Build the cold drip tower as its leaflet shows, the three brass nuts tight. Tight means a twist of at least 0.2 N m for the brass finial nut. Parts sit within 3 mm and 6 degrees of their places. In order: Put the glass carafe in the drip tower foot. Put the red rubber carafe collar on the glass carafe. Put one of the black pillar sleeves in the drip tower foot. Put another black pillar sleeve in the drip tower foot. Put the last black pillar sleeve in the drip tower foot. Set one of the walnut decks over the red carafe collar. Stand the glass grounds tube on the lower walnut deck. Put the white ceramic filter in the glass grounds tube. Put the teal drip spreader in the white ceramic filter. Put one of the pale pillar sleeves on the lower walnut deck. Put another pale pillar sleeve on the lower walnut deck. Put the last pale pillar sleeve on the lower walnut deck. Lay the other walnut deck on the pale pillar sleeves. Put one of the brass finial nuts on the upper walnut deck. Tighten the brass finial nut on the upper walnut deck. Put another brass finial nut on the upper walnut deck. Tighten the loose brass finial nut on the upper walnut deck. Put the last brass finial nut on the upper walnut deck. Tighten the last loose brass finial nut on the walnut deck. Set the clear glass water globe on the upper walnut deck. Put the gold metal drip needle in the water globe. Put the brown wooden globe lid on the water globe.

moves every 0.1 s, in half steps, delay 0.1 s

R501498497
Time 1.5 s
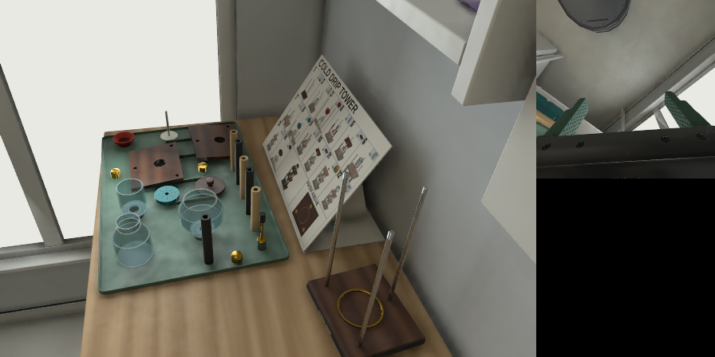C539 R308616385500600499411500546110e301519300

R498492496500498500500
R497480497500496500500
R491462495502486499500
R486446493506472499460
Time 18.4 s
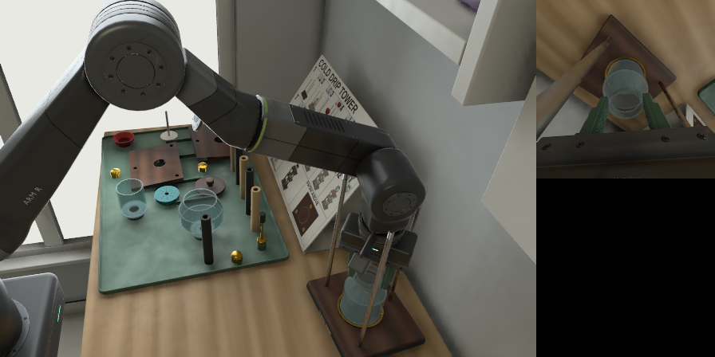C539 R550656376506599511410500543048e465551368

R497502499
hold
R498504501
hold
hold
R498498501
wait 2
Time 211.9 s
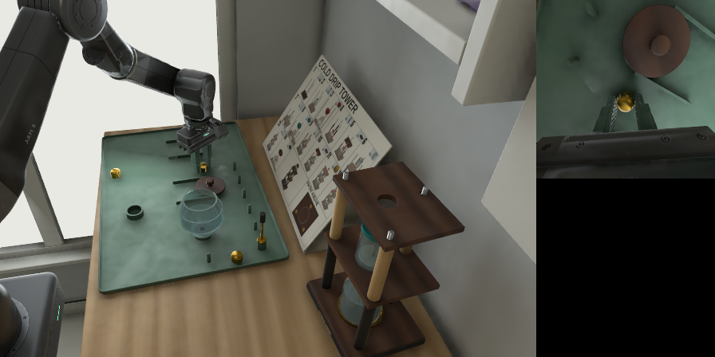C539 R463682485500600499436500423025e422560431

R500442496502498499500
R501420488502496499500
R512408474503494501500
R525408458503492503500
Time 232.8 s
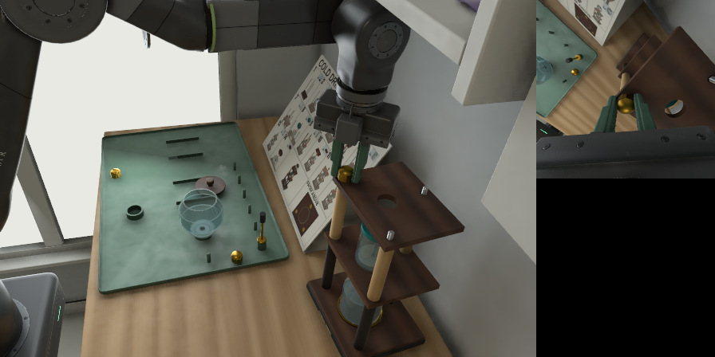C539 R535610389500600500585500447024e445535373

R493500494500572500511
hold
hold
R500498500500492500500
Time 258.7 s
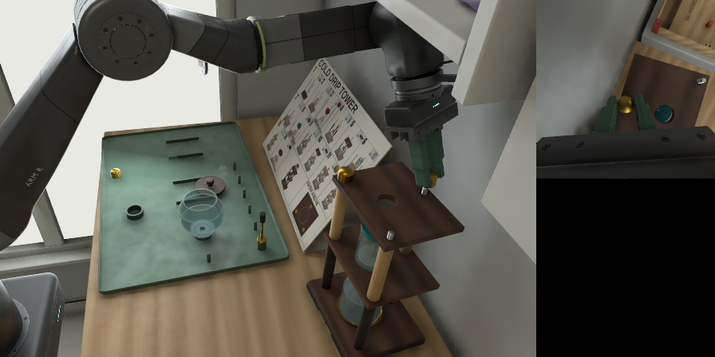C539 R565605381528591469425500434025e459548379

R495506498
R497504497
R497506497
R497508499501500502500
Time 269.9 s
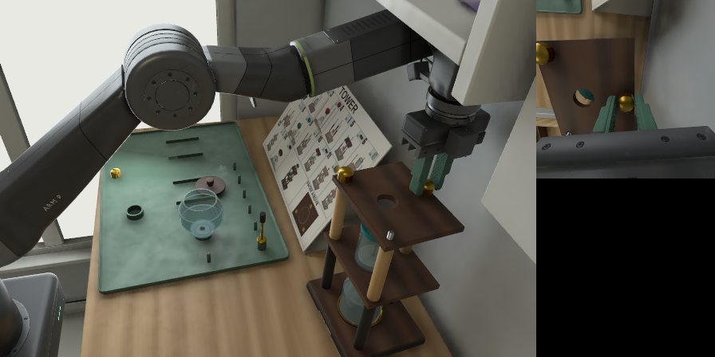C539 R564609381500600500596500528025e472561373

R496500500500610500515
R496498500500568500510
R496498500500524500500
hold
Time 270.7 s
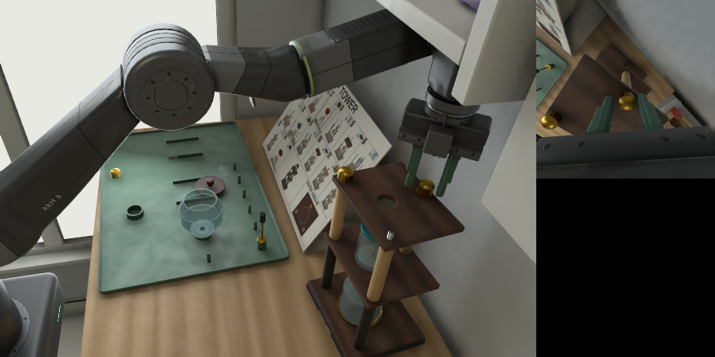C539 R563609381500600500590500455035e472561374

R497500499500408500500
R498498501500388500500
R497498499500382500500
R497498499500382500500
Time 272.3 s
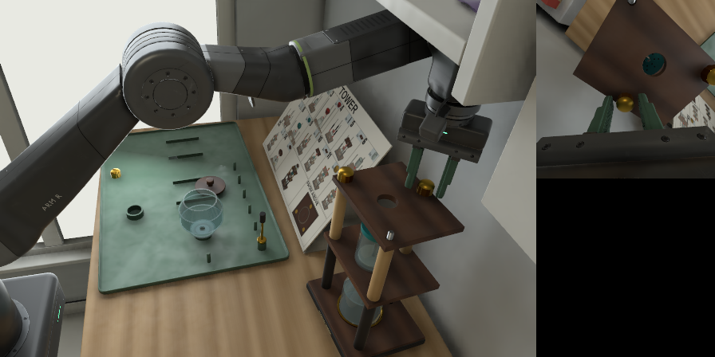C539 R564609381500600499407501538035e472561373

R496498502500384500500
R496498500500384500500
R497498499500390500465
R497500499500430500500
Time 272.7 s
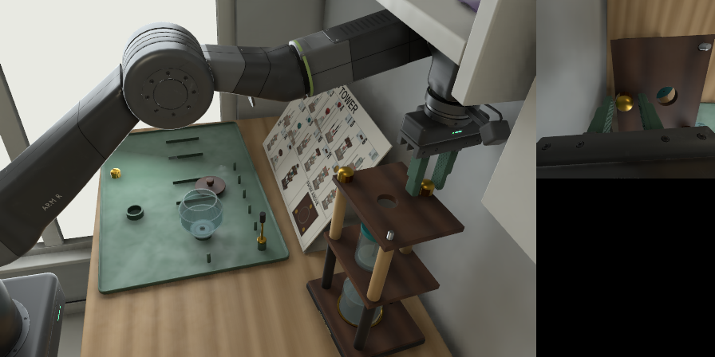C539 R564609381501600499412500453035e471561373

hold
R497498499
hold
R497498497500500500500
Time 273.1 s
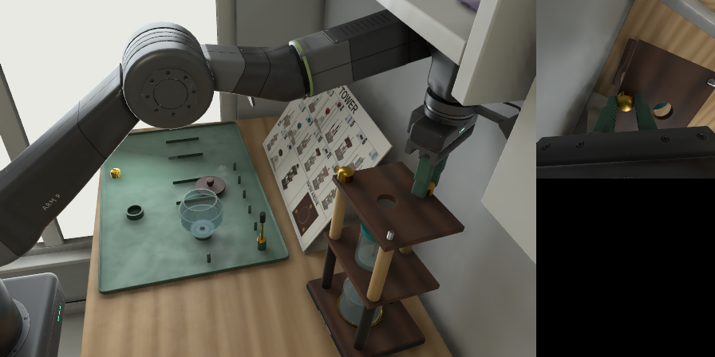C539 R564609381501600500430500428025e471561373

hold
hold
R497496497500550500500
R497496497500598500500
R497498497500616500500
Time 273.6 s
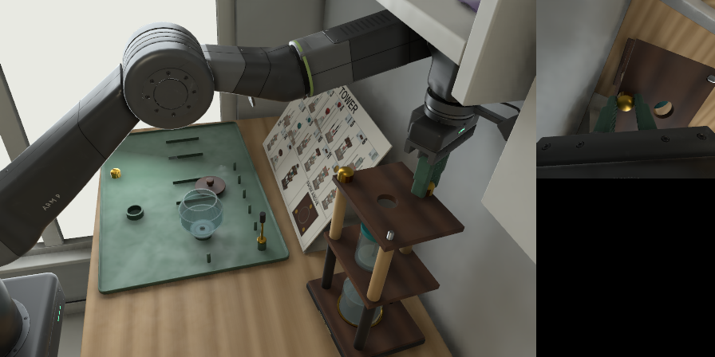C539 R564609381501600500421500439024e472561373

R497498497500618500500
R497498497500620500500
R495498498500620500500
R495498498500620500500
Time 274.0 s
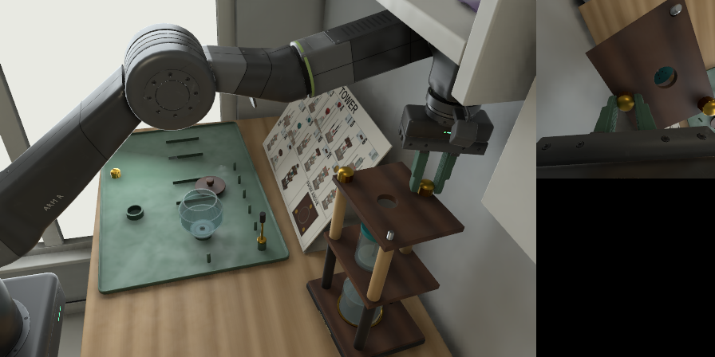C539 R564609381500600499405500531024e472561374

R495498498499620498500
R494498496499620498500
R494498496500618500500
R493498499500618500500
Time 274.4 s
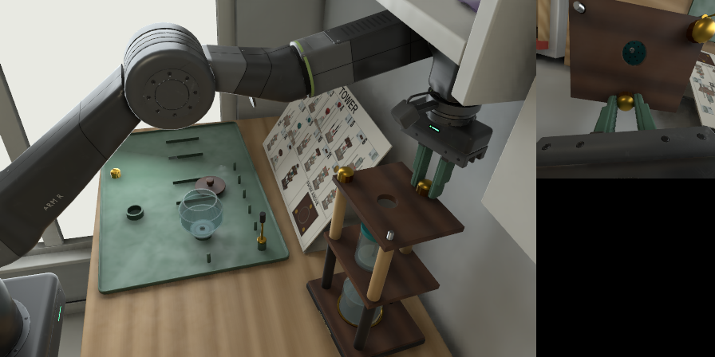C539 R565609381501600499454501589024e472561373

R493498499500620500500
R493498499500620500500
R493498499500618500500
R494498501502618499500
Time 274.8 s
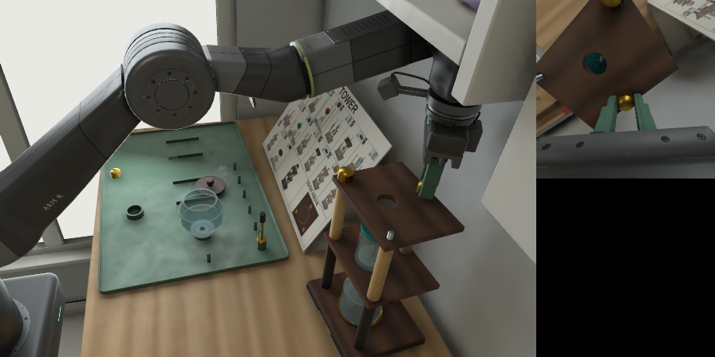C539 R564609380500600499539501592024e472561373

R494498501502620499500
R494498501502620499500
R495498503502618499500
R496498502502618499500
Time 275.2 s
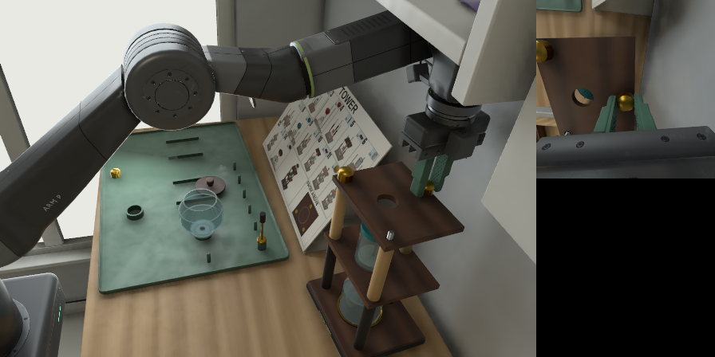C539 R564609380500600499596500529024e472561373

R496496502502612499514
R496496502502572499511
hold
hold
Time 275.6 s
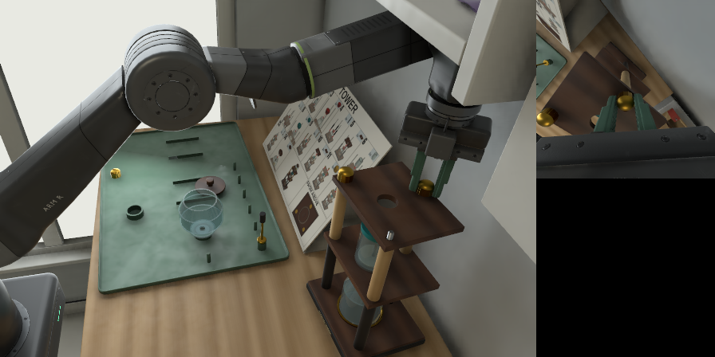C539 R564609380500600500590500457024e472561373

hold
hold
R497500499500492500500
R497500499500452500500
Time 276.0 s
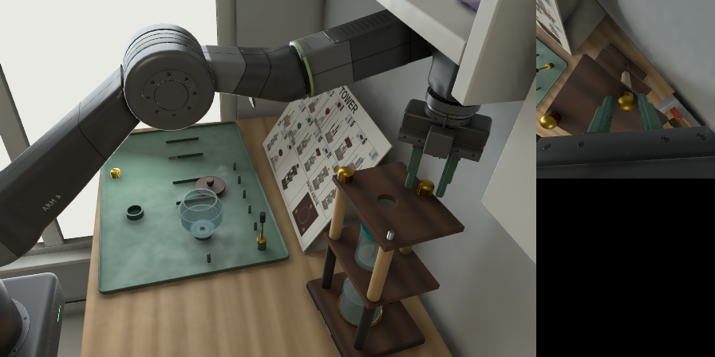C539 R564609381500600500590500456035e472561373

R498500501500408500500
R498498501500386500500
R497498499500382500500
R497498499500382500500
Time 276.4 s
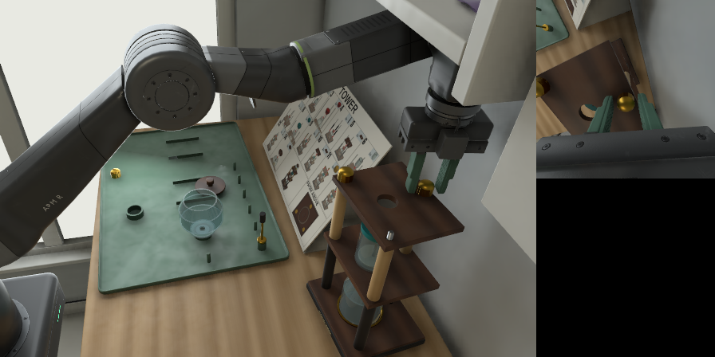C539 R564609381500600500599500512035e472561374

R497498499500384500500
R496500500500384500500
R496500500498382501500
R497498499498382501500
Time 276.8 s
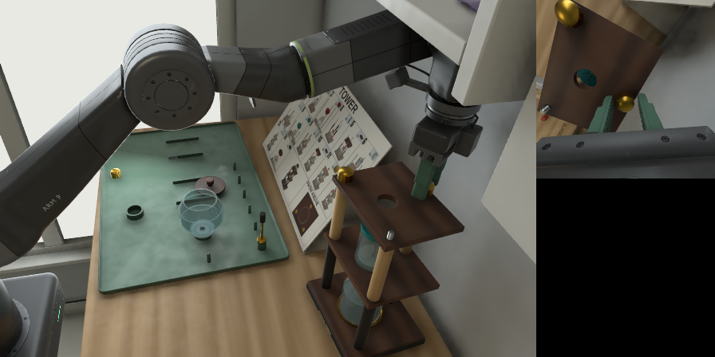C539 R564609381500600500545500589035e472561373

R497498499500382500500
R497500499500384500500
R497498499500384500500
R497498499500382500500
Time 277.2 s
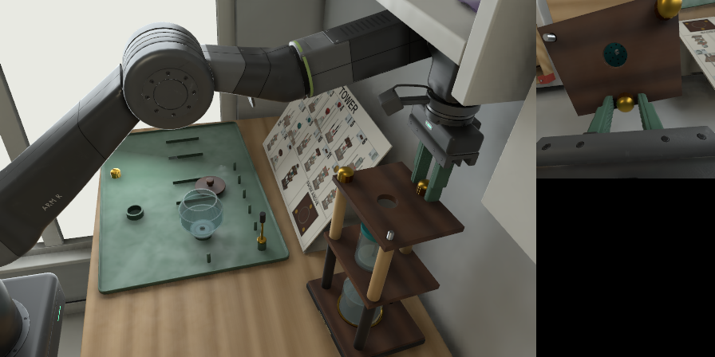C539 R564609381500600499470501595035e472561373

R497498499500382500500
R497498499498382501500
R497498499498384501500
R497498499500384500500
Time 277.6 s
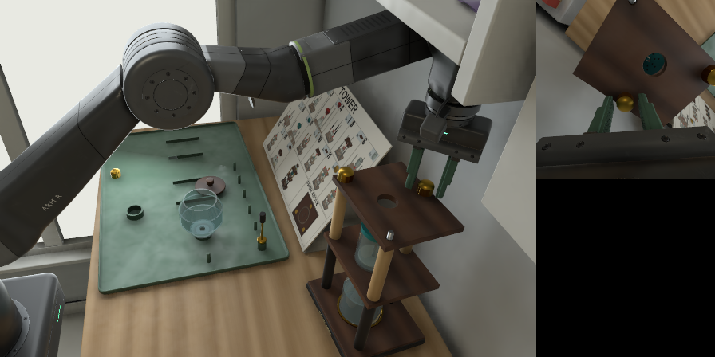C539 R564609381500600499407501537035e472561373

R497498499500382500500
R497498499500382500500
R498498501500390500465
R497498499500432500500
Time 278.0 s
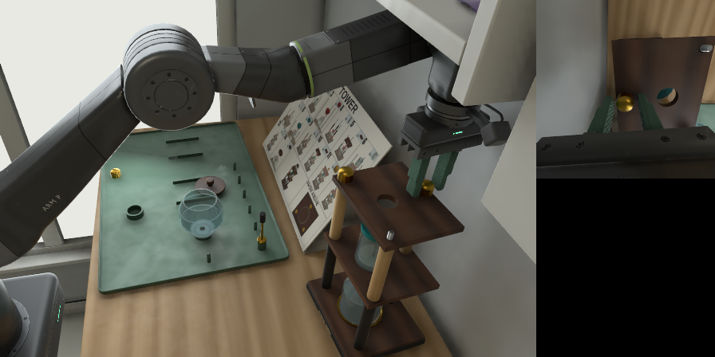C539 R564609381501600499412500452035e472561373

R497498499500476500500
hold
hold
hold
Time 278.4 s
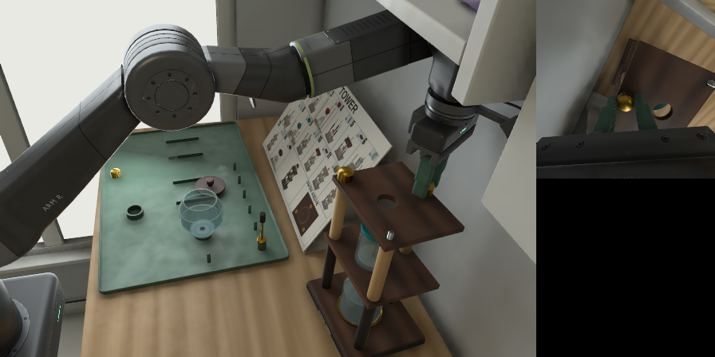C539 R564609381501600500430500428025e472561373

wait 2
R497498499500548500500
R497500499500598500500
R497500499500616500500
R497500499500616500500
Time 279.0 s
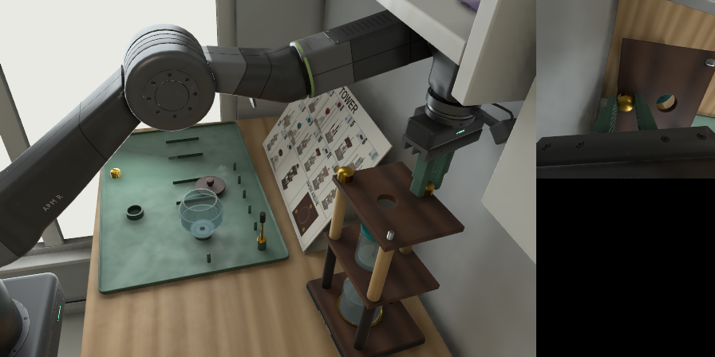C539 R564609381501600500410500457025e472561373

R497500499500618500500
R495500498499618498500
R495498498499618498500
R496498500500618500500
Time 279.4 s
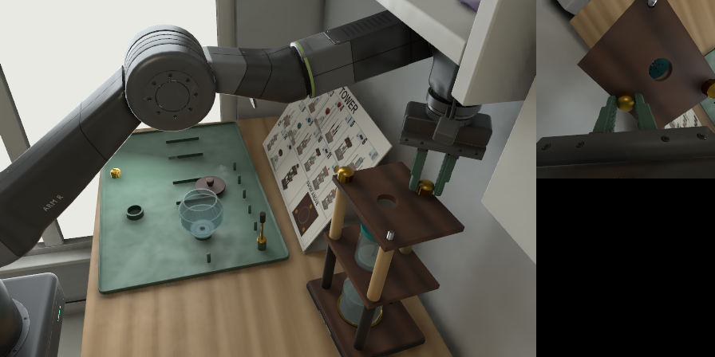C539 R564609381501600499409501542025e472561373

R496498500500618500500
R496498500500616500500
R495500498502616499500
R496500500502618499500
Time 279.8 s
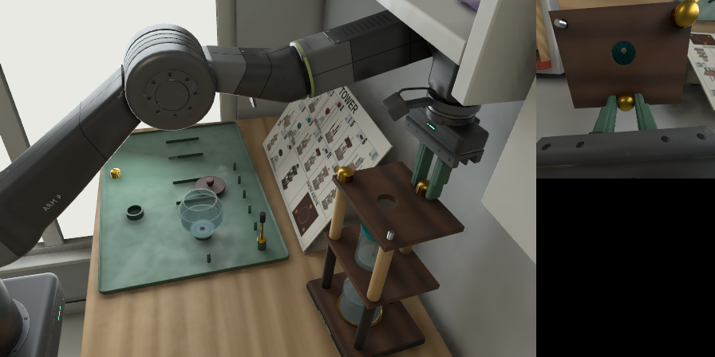C539 R564609381500600499485501599025e472561373

R496500500500618500500
R496500500500618500500
R496500500500618500500
R496500500502616499500
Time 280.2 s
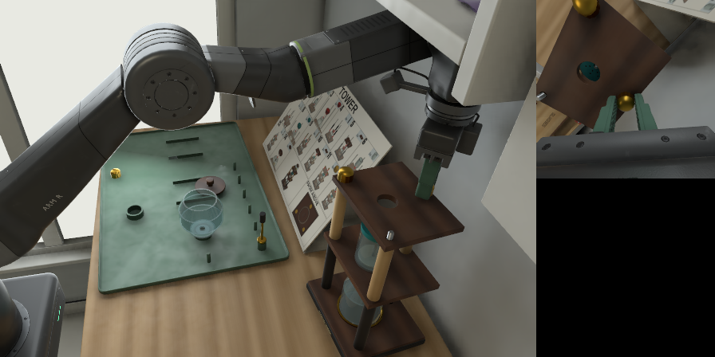C539 R564609380500600499567501574025e472561374

R496500500502616499500
R496500500502618499500
R496500500500618500500
R496500500500610500514
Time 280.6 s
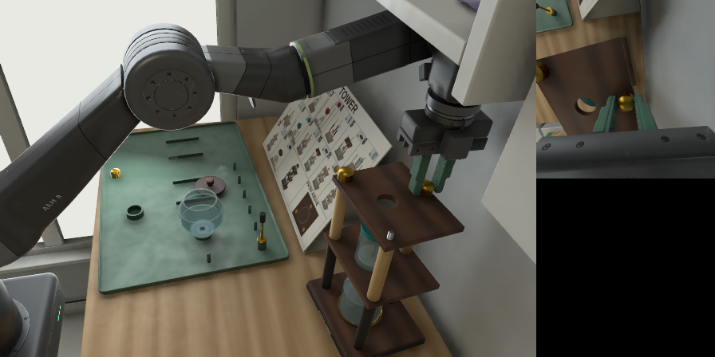C539 R564609381500600500600500496025e472561373

R496500500500568500510
R496500500500524500500
hold
hold
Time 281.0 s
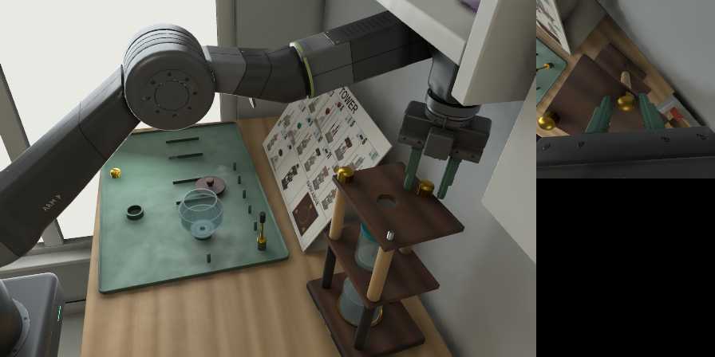C539 R563610381500600500590500456039e472561373

hold
R497498499500492500500
R497498499500452500500
R497498499500408500500
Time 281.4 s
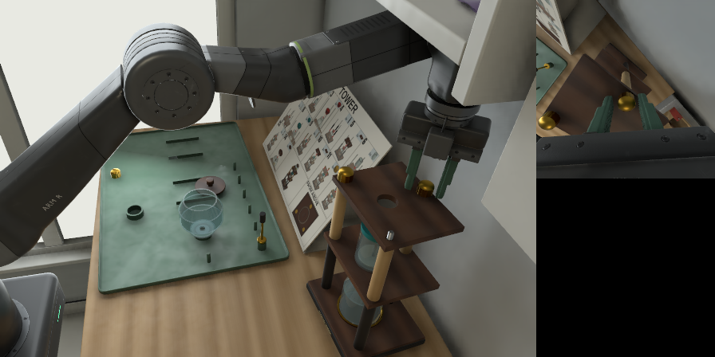C539 R563610381500600500593500462035e472561374

R497498499500386500500
R497498499500382500500
R497498499500382500500
R497498499500384500500
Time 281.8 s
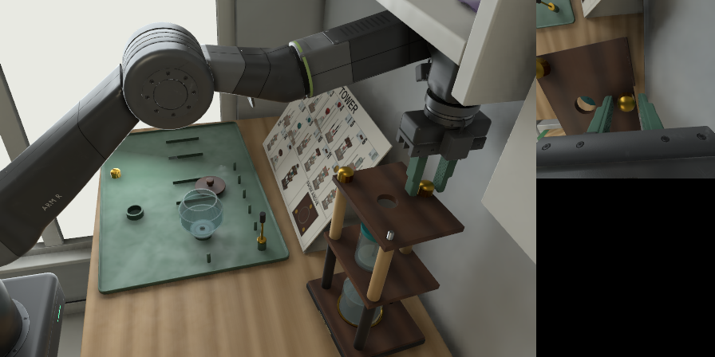C539 R564610381500600500590500543035e471561373

R498498501500384500500
R498498501498382501500
R497500499498382501500
R497500499500382500500
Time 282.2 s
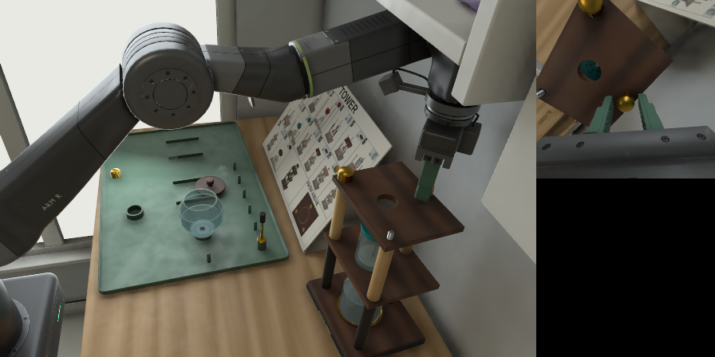C539 R564609381500600499535501594035e472561374

R497498499501384502500
R497498499498384501500
R497500499500382500500
R496498500500382500500
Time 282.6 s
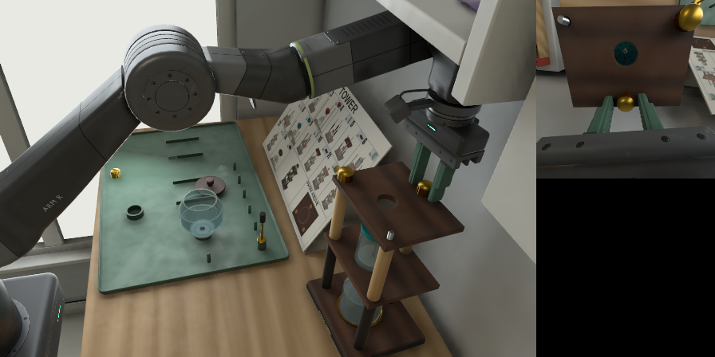C539 R564610381500600499450501587035e472561373

R497498499500382500500
R498498501500382500500
R497498499498384501500
R496498500498384501500
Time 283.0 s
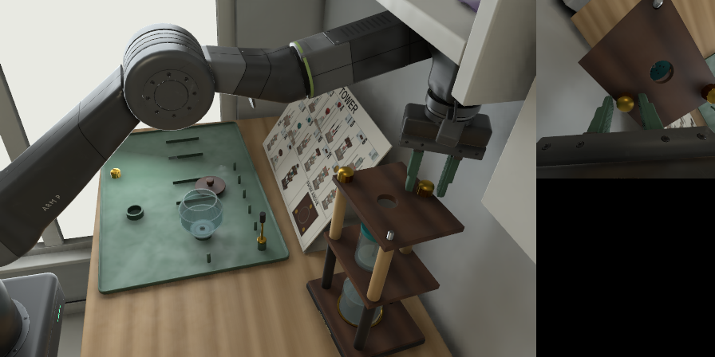C539 R564610381500600499401500516035e472561373

R496498502500382500500
R497498499500390500465
R497498499500432500500
R497498499500476500500
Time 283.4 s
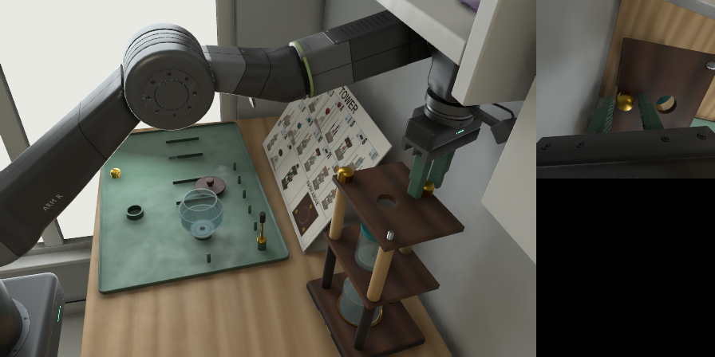C539 R564609381501600499423500436035e472561374

hold
hold
hold
hold
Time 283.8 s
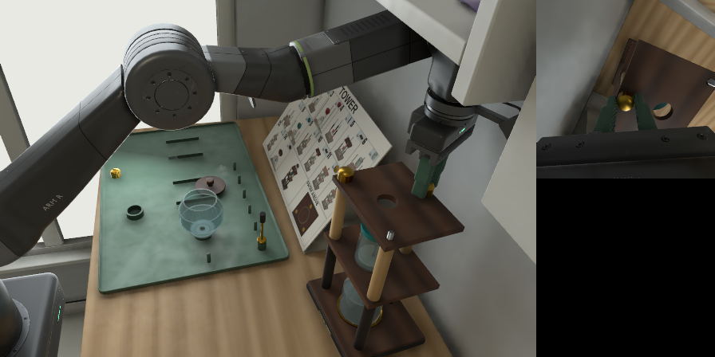C539 R564609381501600499430500428025e472561374

hold
R497498499500548500500
R497498499500598500500
R497498497499616498500
R495498498499616498500
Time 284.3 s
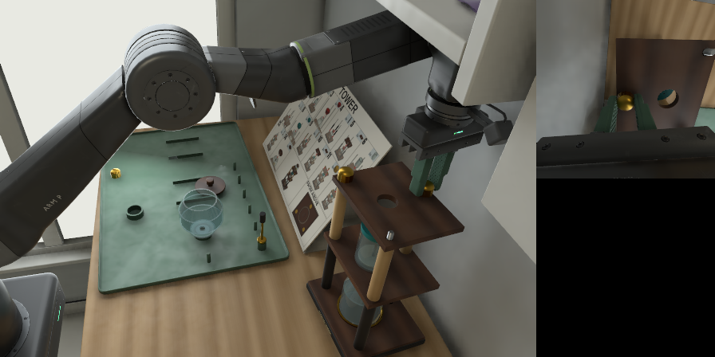C539 R564609381500600499403500477024e472561374

R495498498500618500500
R495498498502618499500
R495500498502618499500
R495500498500618500500
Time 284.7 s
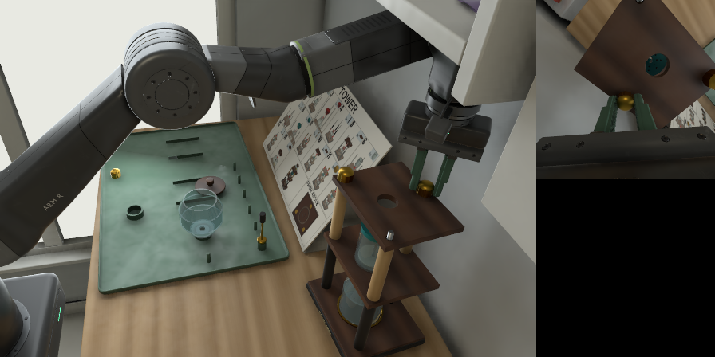C539 R565610381501600499414501552024e472561373

R495500498500616500500
R493498499500616500500
R493500499500618500500
R494500501500618500500
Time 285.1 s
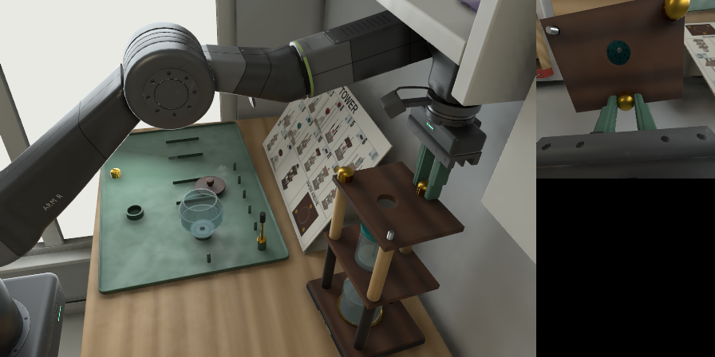C539 R565610381500600499485501599024e471561373

R494500501500618500500
R494500501500616500500
R494500501502616499500
R494500501502618499500
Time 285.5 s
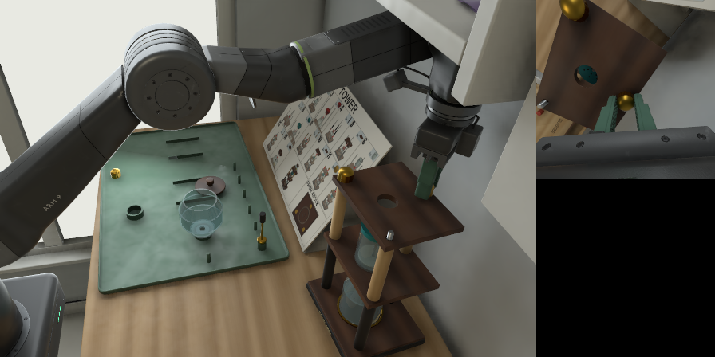C539 R564610380500600499574501567024e472561373

R494500501502618499500
R494500501502618499500
R495500503502616499500
R496498502502608499514
